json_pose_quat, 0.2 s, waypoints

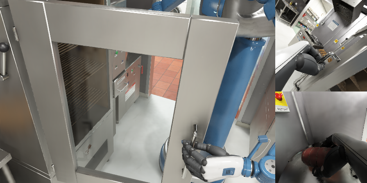R 526 -1084 1002, 43 -62 -65, -68 -70 21, 85, tips 21 11 177, 30 119 178, 6 116 178, -17 114 173, -39 127 155. L 616 584 1156, 28 -95 -15, -96 -28 -1, 0, tips 20 -66 173, 28 -76 179, 6 -69 177, -18 -75 173, -39 -86 155. Camera 1022 1046 1784, -31 -76 -57, -94 35 4
{"right": {"position": [0.526, -1.084, 1.002], "rotation": [0.242, 0.857, -0.304, 0.338], "gripper": 0.085, "thumb": [0.021, 0.011, 0.177], "index": [0.030, 0.119, 0.178], "middle": [0.006, 0.116, 0.178], "ring": [-0.017, 0.114, 0.173], "little": [-0.039, 0.127, 0.155]}, "left": {"position": [0.616, 0.584, 1.156], "rotation": [0.387, 0.606, -0.457, 0.524], "gripper": 0.000, "thumb": [0.020, -0.066, 0.173], "index": [0.028, -0.076, 0.179], "middle": [0.006, -0.069, 0.177], "ring": [-0.018, -0.075, 0.173], "little": [-0.039, -0.086, 0.155]}}

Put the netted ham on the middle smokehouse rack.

{"right": {"position": [0.526, -1.083, 1.021], "rotation": [0.243, 0.857, -0.304, 0.338], "gripper": 0.067, "thumb": [0.023, 0.044, 0.173], "index": [0.030, 0.102, 0.177], "middle": [0.006, 0.108, 0.177], "ring": [-0.017, 0.113, 0.173], "little": [-0.039, 0.122, 0.155]}, "left": {"position": [0.615, 0.587, 1.154], "rotation": [0.388, 0.611, -0.451, 0.522], "gripper": 0.001, "thumb": [0.026, -0.095, 0.158], "index": [0.028, -0.053, 0.168], "middle": [0.007, -0.061, 0.172], "ring": [-0.017, -0.072, 0.172], "little": [-0.040, -0.082, 0.154]}}
